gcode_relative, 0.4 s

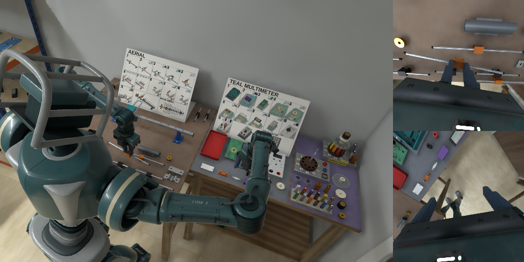R 459 -440 182, 0 0 -100, -39 -92 0, 110. L 351 80 68, 0 0 -100, 3 -100 0, 23. Base. Camera -242 -517 1056, 64 30 -71, 52 -85 11

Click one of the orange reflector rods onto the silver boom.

T2 G91 G1 X22.7 Y72.7 Z28.9 A-0.3 B-0.2 C-16.1 S12.2
